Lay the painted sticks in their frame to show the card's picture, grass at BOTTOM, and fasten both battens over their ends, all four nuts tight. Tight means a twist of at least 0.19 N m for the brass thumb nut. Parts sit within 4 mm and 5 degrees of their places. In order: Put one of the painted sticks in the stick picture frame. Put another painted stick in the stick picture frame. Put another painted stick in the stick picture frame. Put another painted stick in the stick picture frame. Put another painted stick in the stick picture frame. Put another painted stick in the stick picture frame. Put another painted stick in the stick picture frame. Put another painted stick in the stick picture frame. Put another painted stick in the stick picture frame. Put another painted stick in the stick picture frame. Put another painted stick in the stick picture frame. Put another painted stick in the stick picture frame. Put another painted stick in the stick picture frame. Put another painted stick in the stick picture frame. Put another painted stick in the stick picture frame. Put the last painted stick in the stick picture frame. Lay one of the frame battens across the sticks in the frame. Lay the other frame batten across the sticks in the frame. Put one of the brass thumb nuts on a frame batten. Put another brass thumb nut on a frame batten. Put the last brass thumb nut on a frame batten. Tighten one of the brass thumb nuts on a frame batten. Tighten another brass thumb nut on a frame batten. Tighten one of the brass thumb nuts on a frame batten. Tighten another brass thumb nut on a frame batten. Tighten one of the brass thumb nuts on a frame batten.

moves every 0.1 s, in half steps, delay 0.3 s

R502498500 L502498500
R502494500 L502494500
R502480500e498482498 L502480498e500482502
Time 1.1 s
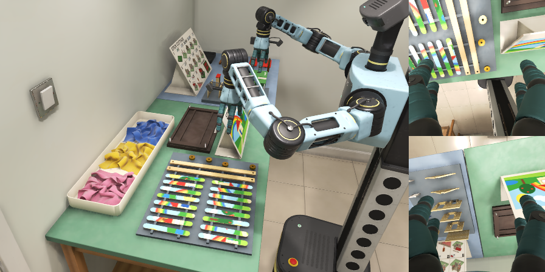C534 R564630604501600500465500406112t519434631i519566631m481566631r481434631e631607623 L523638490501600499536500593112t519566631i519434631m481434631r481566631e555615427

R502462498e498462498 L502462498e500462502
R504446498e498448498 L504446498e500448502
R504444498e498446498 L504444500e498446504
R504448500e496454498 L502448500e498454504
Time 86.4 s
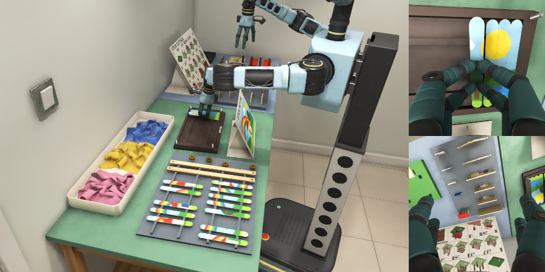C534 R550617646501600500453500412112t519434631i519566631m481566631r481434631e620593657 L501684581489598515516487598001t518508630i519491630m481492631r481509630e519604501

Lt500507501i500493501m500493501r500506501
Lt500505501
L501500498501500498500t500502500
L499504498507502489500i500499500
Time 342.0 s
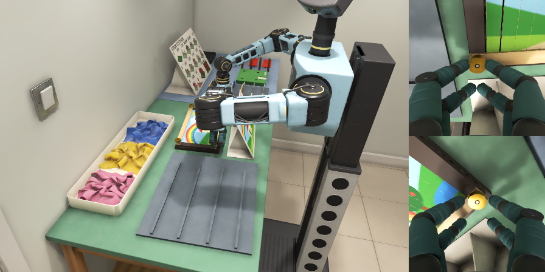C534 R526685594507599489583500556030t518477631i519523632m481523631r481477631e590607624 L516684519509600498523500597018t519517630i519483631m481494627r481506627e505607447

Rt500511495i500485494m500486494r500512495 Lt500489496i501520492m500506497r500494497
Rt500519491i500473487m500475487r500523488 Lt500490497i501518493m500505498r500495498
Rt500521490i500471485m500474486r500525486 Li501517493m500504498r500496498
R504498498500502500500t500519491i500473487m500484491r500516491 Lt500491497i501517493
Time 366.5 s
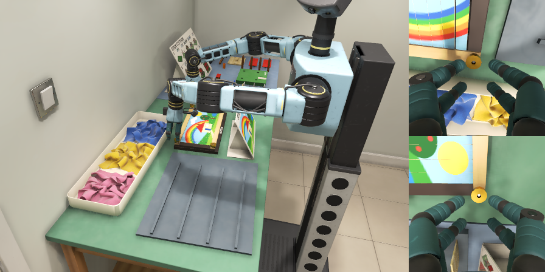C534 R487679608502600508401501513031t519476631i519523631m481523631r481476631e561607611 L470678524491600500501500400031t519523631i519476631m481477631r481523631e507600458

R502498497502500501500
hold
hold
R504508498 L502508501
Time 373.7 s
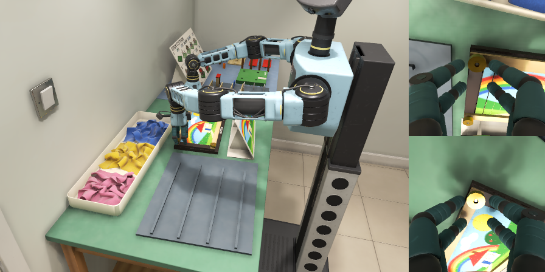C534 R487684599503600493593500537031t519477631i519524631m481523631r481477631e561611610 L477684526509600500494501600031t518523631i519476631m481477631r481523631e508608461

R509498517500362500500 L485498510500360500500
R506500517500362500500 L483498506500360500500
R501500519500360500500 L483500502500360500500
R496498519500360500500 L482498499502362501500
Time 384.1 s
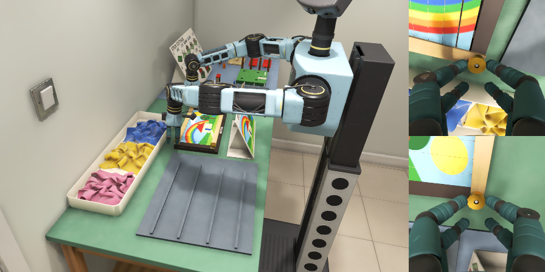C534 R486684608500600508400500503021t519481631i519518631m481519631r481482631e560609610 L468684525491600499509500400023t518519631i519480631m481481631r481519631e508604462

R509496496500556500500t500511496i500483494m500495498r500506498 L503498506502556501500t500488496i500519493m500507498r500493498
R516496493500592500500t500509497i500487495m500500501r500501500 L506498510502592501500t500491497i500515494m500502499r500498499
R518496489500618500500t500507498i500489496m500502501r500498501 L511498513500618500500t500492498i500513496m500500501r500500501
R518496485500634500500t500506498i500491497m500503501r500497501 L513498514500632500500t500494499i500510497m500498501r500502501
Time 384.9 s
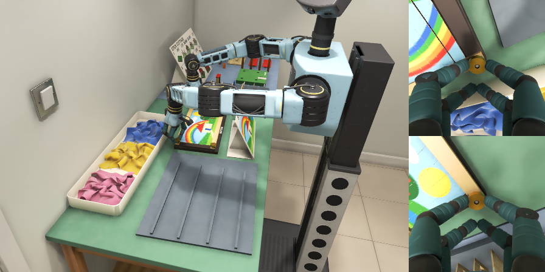C534 R489684606506600505435500576019t519482631i519517631m481508628r481492627e560610610 L469684528493600506433500426019t519518631i519483631m481492628r481507628e508605461

R500498477500638500500t500502500i500495499r500497501 L523498497502638501500t500497499i500502499m500496501r500504501
R494498478500638500500 L523498492502640501500m500497501r500503501
R490498481500638500500i500494498 L523500488500640500500i500504499m500499500r500501500
R488500484500640500500 L521498484500640500500t500495499i500506499m500501500r500499500
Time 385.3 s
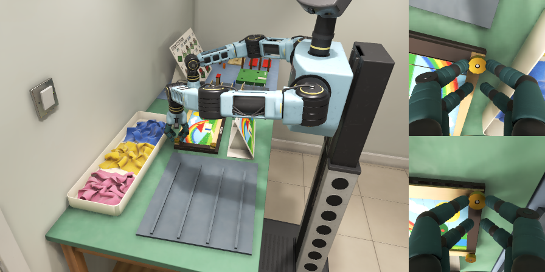C534 R490684602508600498517500599020t519483631i519518631m481513629r481487629e560610610 L473684530500600509400500504020t519518631i519483631m481487630r481513630e508607461

R486502488500640500500i500494498m500501500 L517498482500638500500i500507498m500503499r500497499
R484500491500640500500i500495499m500502501r500498501 L512498479500638500500t500494498m500504499r500496499
R482500494500638500500t500501499i500496499 L508500477500640500500t500495498i500506498m500502499r500498499
R482500499500638500500 L504498477500640500500t500496499i500504499m500499500r500501500
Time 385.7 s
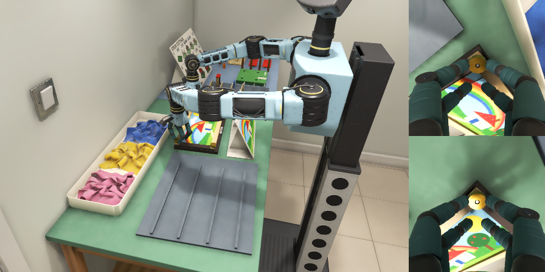C534 R488685599504600493586500550020t519483631i519518631m481514630r481486630e560611610 L476684528507600505440500580020t519518631i519483631m481486630r481514630e508608460

R482498503500640500500m500501500 L499498478500640500500i500503499m500497501r500503501
R484498507500640500500t500503499i500494498m500499499r500501499 L493498480500640500500t499497500
R487498511500640500500t500505499i500491497m500496498r500504498e493496496 L489498482500640500500
R489498515500638500500t500506499i500490497m500494498r500506498 L486498485500638500500t499499499
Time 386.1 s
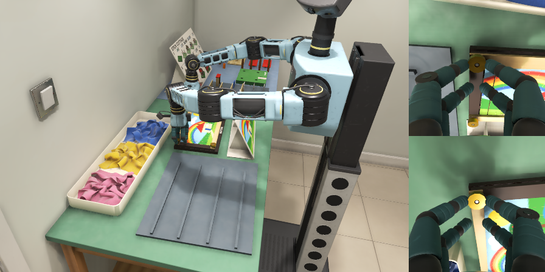C534 R484685599497600493594500466020t519482631i519518631m481516630r481485631e560612610 L477684525509600498523500597019t519518631i519482631m481488629r481512629e508608460

R494498515500640500500t500507498i500489497m500493498r500507498 L484500488500638500500t500499499m500498500r500502500
R497498517502640501500m500495499 L483500493499640502500i501504499
R502498517502640501500t500506498i500491497m500499500r500501499 L483500497499640502500t500499500
R507498516500638500500t500505499i499494498m500503501r500497501 L482498503500640500500t500497499i501508497m500503499r500497499
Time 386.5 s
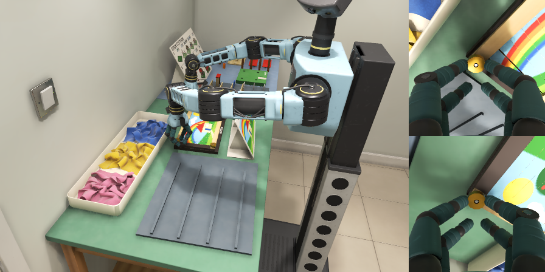C534 R481685602493600497544500410019t519482631i519517631m481513629r481487629e560612610 L475684522505600493584500554020t518517631i519481632m481486630r481514630e508608460

R510498515500636500500t500504499i499495499m500505502r500495502 L484498507500636500500t500495499i501512496m500506498r500494498
R512498511500618500500t500503499i499497499m500506502r500495502 L489498507500618500500m500507498r500493498
R512498507500592500500i499498499r500495501 L492498507500592500500
R509498501500556500500t500503499i499498499m500504501r500496501 L498500503500556500500i500509498m500501500r500499500
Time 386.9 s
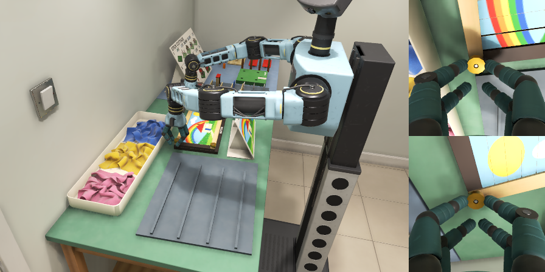C534 R481685606494600504449500414019t519481631i519517631m481510629r481490629e560612610 L471684522496600492591500459020t518517631i519481631m481485630r481515630e508608461

R505498499t500502499i499499499m500502500r500498500 Lt500497499i500506498r500501500
Rt500501500i500499500m500499500r500501500 Lt500499499i500502499
Rt500499500i500501500m500499500 Lt500501500i500499500m500498500r500502500
Rt500497500i500503500m500501500r500499500 Lt500503500i500497500m500496500r500504500
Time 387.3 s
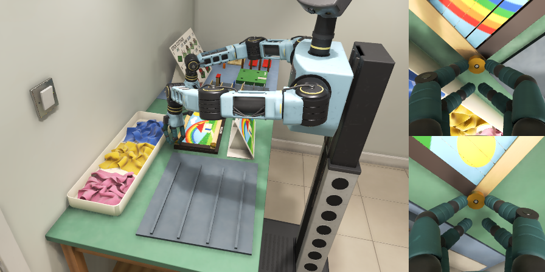C534 R483685608497600507414500450020t519481631i519517631m481515630r481485630e560612610 L469684523493600494560500420019t518517631i519482631m481490628r481509628e508608461

Rt500495500i500505500m500505500r500496500 Lt500505500i500495500m500494500r500506500
Rt500495500i500505500m500507500r500493500 L501498498t500506500i500494499m500491501r500509501
Rt500498500i500504500m500506501r500493501 Lt500504500i500497500m500491502r500509502
Rm500505501 Lm500493502r500507502
R501498498502496501500r500496501 L502498497500496500500
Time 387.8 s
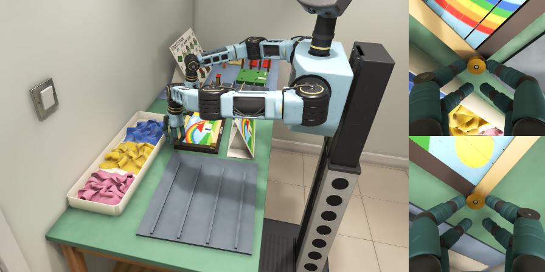C534 R483685608497600507412500452026t519478631i519520631m481516630r481484630e560612610 L470684523492600495558500418025t518520631i519479631m481487629r481513629e508608461

R500498496500474500500t500501500 L506498494500474500500m500497501r500503501
R497498494500444500500 L508498491502446501500
R493498489500408500500 L513498489502412501500
R491498483500382500500 L516498488500386500500
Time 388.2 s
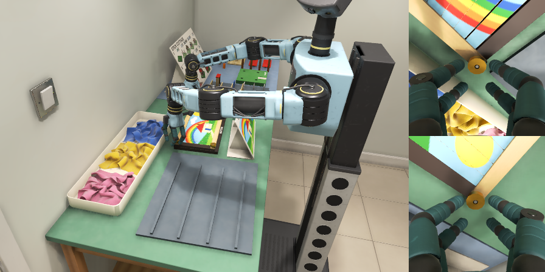C534 R483685608497600507413500452032t519476631i519523631m481522631r481478631e560612610 L469684523492600495558500419032t518524631i519476631m481479631r481522630e508608461

R493498480500368500500 L519498490500372500500
R496498479500362500500 L520498493500368500500
R499496478499360502500e497496498 L521498496500366500500
R503496479499360502500e495494497 L521498500500366500500e500498504
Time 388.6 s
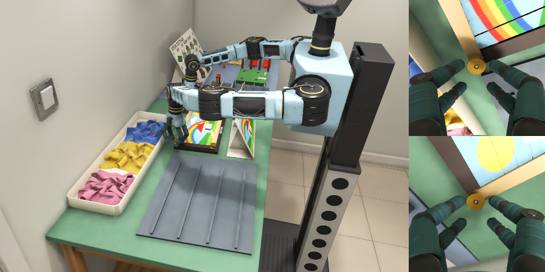C534 R482685606494600504446500416031t519476631i519524631m481523631r481477631e560612610 L471684522495600492589500455032t518524631i519476631m481477631r481523631e508608461

R509496480500360500500 L519498506500366500500
R514498483502360501500 L517496510500366500500
R518498485500360500500 L515498513500366500500
R521496487500360500500 L511498513500366500500
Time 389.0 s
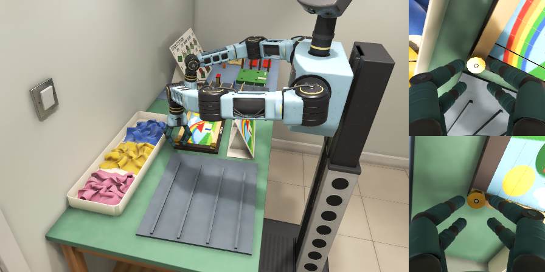C534 R481685602493600497530500405031t519476631i519524631m481523631r481476631e560612610 L474684522503600491593500537032t518524631i519476631m481477631r481523631e508608461

R522496490500360500500 L507500516502366501500
R522498494500360500500 L503500515502366501500
R521498500500362500500 L498498515500366500500
R520498505500362500500 L494498515500366500500
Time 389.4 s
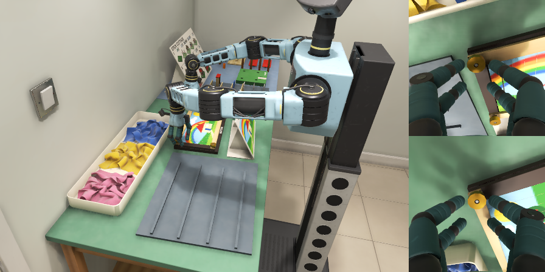C534 R484684599497600493593500463031t519476631i519524631m481523631r481476631e560612610 L476684525509600496534501594032t518524631i519476631m481477631r481523631e508608461

R518498508500360500500 L489498515500366500500
R516500512500360500500 L489498512502366501500
R513500514500360500500 L486498508502366501500
R509498517500364500500 L485498503500366500500
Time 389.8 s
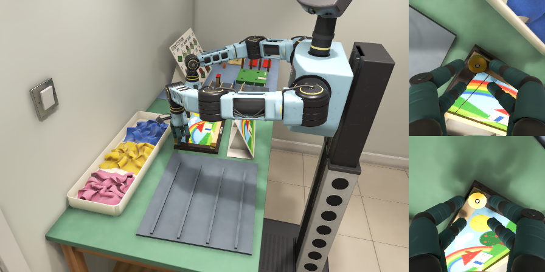C534 R487684599504600493588500548031t519476631i519524631m481523631r481476631e560612610 L476684528508600504452500588032t518524631i519476631m481477631r481523631e508608461

R505498515500382500500 L484498500501366498500
R505500512500408500500 L483498497500366500500
R503500506500444500500 L483498493500366500500
L484498488500366500500e501488510
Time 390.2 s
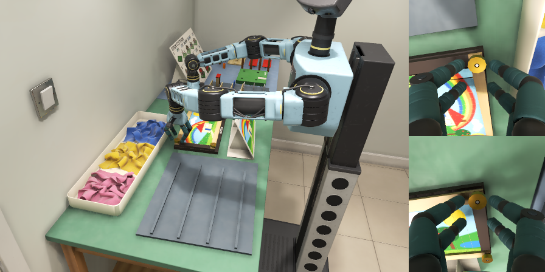C534 R490684602507600498519500598031t519476631i519524631m481523631r481476631e560611610 L473684529502600509403500522032t518524631i519476631m481477631r481523631e508608460

L488500484500366500500
L489500482502370501500
L494500483500388500500
L497498485500412500500
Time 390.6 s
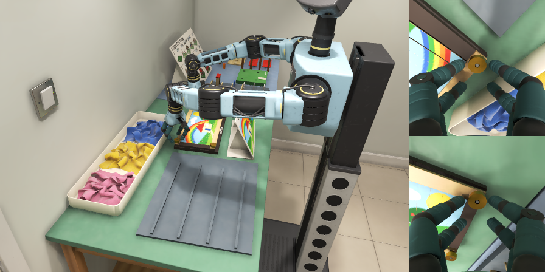C534 R490685604508600501476500597031t519476631i519524631m481523631r481476631e560611610 L470684529495600507419500442032t518524631i519476631m481477631r481523631e508606461

L501498491500446500500
L501498494
hold
L502498497
